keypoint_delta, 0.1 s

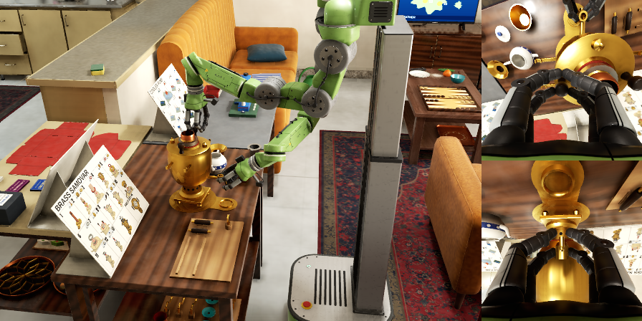R -84 997 1622, -76 61 24, -30 0 -95, 13, tips 19 -14 147, 18 14 147, -18 16 147, -18 -15 147. L -179 818 1721, 0 100 0, -41 0 -91, 0, tips 18 7 143, 18 -6 142, -18 -17 146, -18 18 147. Base. Camera 1111, -1 49 87, 100 2 0

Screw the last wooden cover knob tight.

R502499499501500505498500497i500500500m500464479r500535481 L500498500497501493502501506t500507502i500493502m500504498r500495497
